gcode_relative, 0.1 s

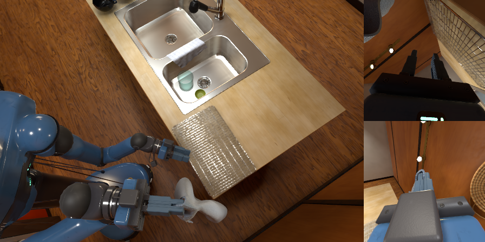R 607 105 1555, 99 16 2, 14 -94 32, 3. L 551 299 1049, 98 -5 -20, -10 72 -68, 36. Camera 651 130 2061, -15 30 -94, 97 22 -8

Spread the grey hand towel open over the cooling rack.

T1 G91 G1 X-0.1 Y-0.9 Z-0.9 A-8.4 B0.0 C-5.6 S0.4
T2 G91 G1 X-1.6 Y-1.2 Z3.8 A2.9 B-1.7 C-1.8 S36.0
